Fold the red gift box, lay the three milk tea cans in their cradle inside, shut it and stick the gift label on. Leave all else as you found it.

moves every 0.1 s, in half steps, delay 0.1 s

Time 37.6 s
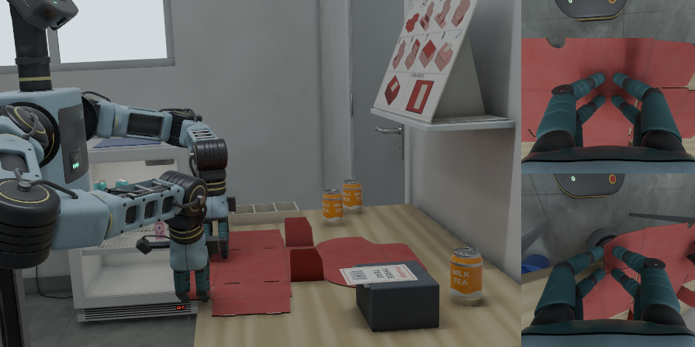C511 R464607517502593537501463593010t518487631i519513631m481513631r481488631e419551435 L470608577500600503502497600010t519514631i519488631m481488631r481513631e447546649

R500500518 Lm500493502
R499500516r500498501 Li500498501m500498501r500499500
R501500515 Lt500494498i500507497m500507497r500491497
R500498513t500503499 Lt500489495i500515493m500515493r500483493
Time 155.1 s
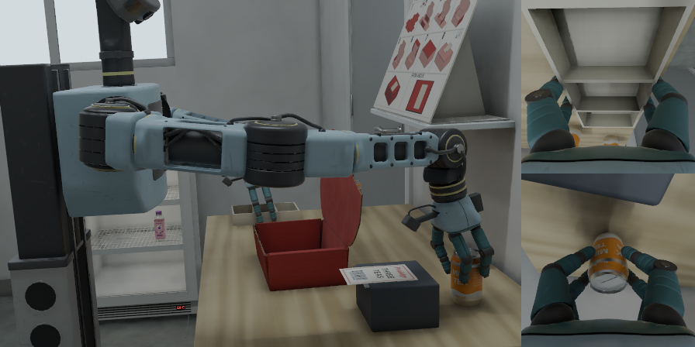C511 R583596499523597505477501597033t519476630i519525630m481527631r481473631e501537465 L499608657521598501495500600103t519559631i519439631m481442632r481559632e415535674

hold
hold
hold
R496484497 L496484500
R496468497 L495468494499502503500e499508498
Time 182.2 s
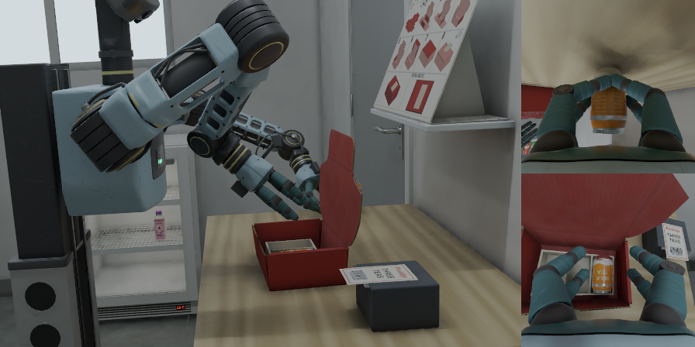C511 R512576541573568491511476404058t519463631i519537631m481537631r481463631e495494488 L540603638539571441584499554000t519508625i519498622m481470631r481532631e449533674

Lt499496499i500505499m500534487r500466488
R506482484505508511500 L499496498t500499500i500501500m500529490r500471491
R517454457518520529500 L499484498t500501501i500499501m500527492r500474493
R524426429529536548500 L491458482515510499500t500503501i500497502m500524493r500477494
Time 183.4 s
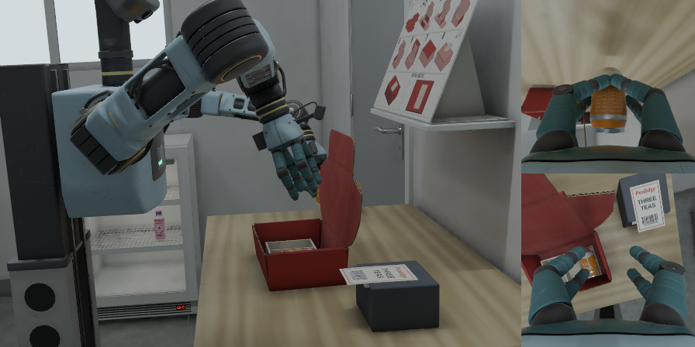C511 R516562524538592490483496401058t519463631i519537631m481537631r481463631e485496455 L536590629527584454593489535000t519509626i519496624m481470631r481532631e449529674

hold
R497494479505504506500 L494480483509504500500t500502501i500498501m500524493r500477494
R493472452514524529500 L482442462536524501500t500505502i500495503m500520495r500481496
R488452428520546550500 L468402447560544500500t500506502i500492503m500517496r500484496
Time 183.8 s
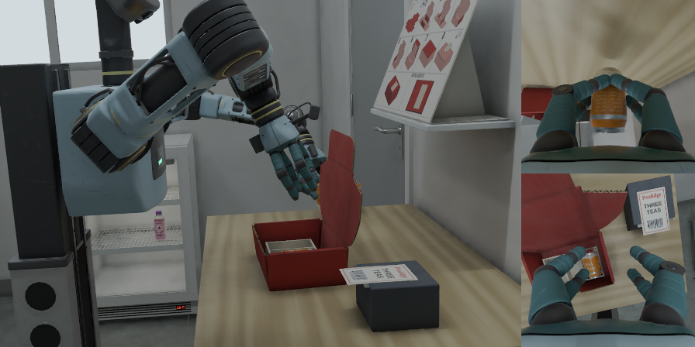C511 R515561524536593491483497402058t519463631i519537631m481537631r481463631e485496455 L536589629527586456593488534000t519511627i519495625m481470631r481533631e448529674

R480444406521564563500 L456378435574560502500t500511504i500481506m500509500r500488500e556442478
R472450394517572567500 L450370428575570504500i500480505m500511499r500486499e570426467
R502514523494482483500 L510532515480484500500i500486504m500513499r500484499e487516506
Li500496501m500516498r500482498e466542516
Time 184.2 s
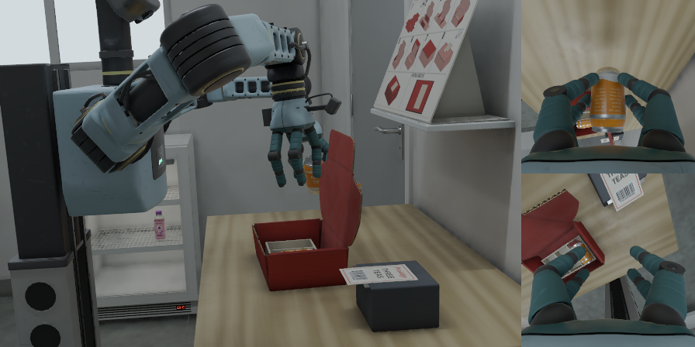C511 R513554511508599493456497410058t519463631i519537631m481537631r481463631e480500445 L530573620517596478598483502029t519522631i519476631m481468632r481531632e455522671

Li500502500m500519497r500481497
Lm500521496r500480496
Lm500523495r500478495
L497494488m500524494r500477494
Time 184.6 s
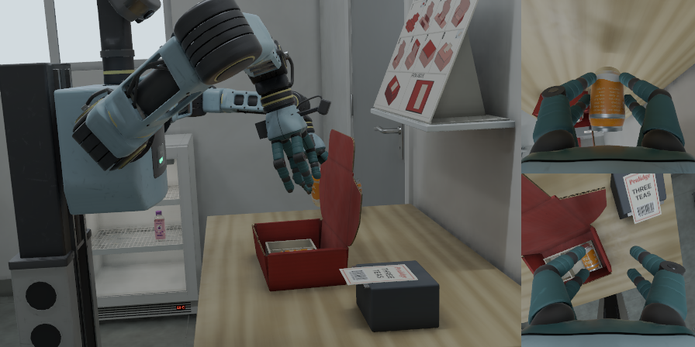C511 R515558521526596490474497404058t519463631i519537631m481537631r481463631e483497451 L534584628523590463596485523029t519522631i519477631m481468633r481531633e450527673

R490486465506520517500 L485460474520518500500m500526493r500475493
R478460431513550545500 L466408456551546500500m500528493r500474493
R468446400514574562500 L451374439572570501500m500529492r500472492e568430466
R462446383509584566500 L443370423576580502500m500531491r500471491
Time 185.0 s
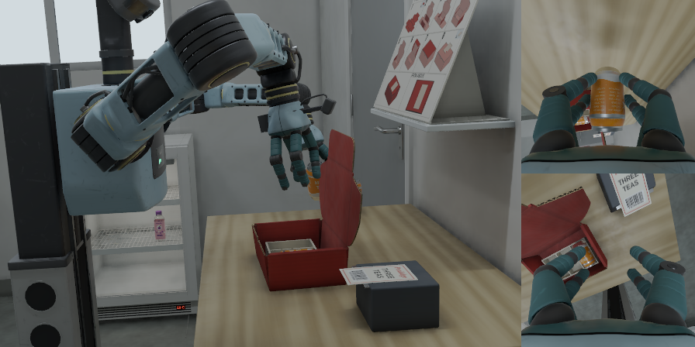C511 R512553512506600492454496411058t519463631i519537631m481537631r481463631e479500445 L530573622517596479598482500028t519522631i519478631m481468633r481531633e455523671

R457452377502586561500e456526450 L445398411569584500500m500532489r500470490
R452456375495588555500e450522451 L447436403561588498500m500534488r500468489
R447460375489590547500 L456478393556590491500m500535487r500467488
R447466375483592539500 L462512383550592485500m500536486r500465487
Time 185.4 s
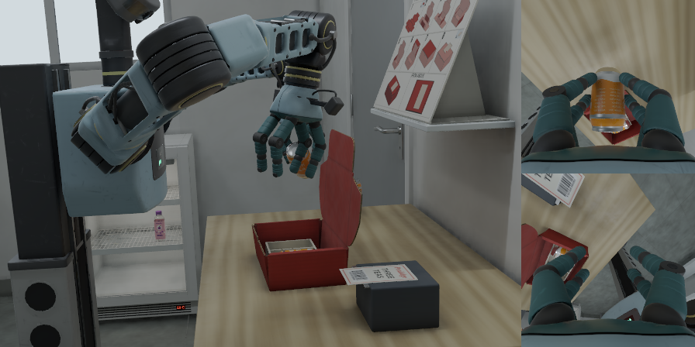C511 R505545492472596499421476444058t519463631i519537631m481537631r481463631e470505435 L522560607516598509585490448028t519522631i519478631m481469633r481531633e467511662

R451476377480594527500e421526451 L466540377546590476500m500538485r500464486
R455486382479596517500e409514457 L469556375541588470500m500539484r500463485
R464502395480598505500e405528459 L468566376539586461500m500540483r500462484
R476522412484598494500e414560459 L468570376540584454500m500541482r500460482
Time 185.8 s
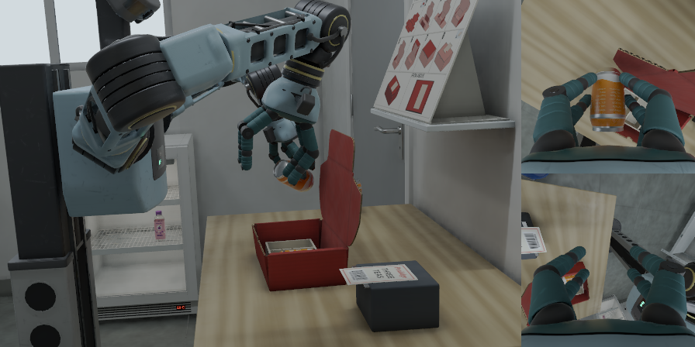C511 R498543472463593509407463496058t519463631i519537631m481537631r481463631e455510426 L518568586540589521548499412028t519522631i519478631m481469633r481531633e481505648

R495552434489596485500 L469566388538576455500m500542481
R517580457494594478500 L474558404536564459500m500543481r500459482
R534604479501592475500e452632483 L481542432525546468500m500544480r500458481
R544618499507588472500e446618494 Lm500545480r500457481
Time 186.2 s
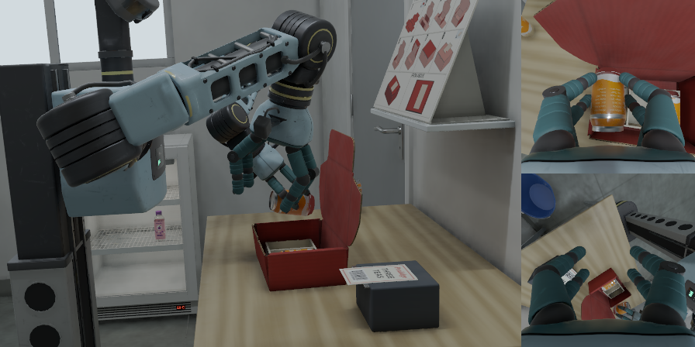C511 R500554463481596522416473547058t519463631i519537631m481537631r481463631e445529421 L515578569567572518512514402028t519522631i519478631m481470632r481531633e493504625

R546616509511580472500e438588501 Lm500545479r500456480
R541602512513568476500e439556502 Lr500455480
R528572509511548481500e453532503 L496500502r500454479
R515540504506528488500 L498498501500500500500
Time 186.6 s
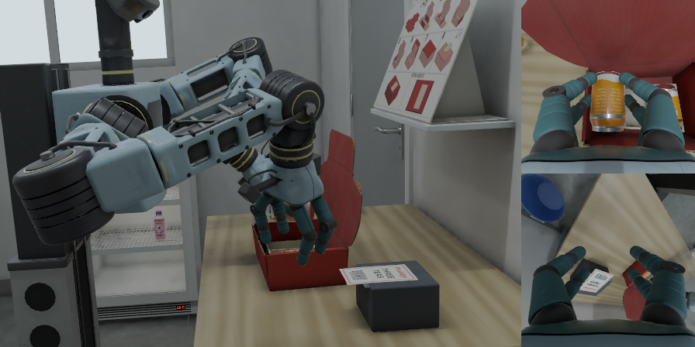C511 R508572464504595531438478575058t519463631i519537631m481537631r481463631e436541421 L514579568570570516508515401028t519522631i519478631m481470632r481531633e494504622

hold
L498498501
hold
hold
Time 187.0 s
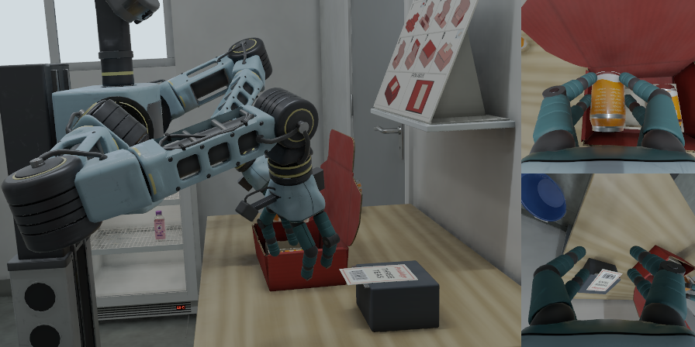C511 R509574464509594532442479579058t519463631i519537631m481537631r481463631e435542421 L514579567570570516508515401028t519522631i519478631m481469632r481531633e493504622

hold
R498498501
R497498504
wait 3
L496504502503500496500
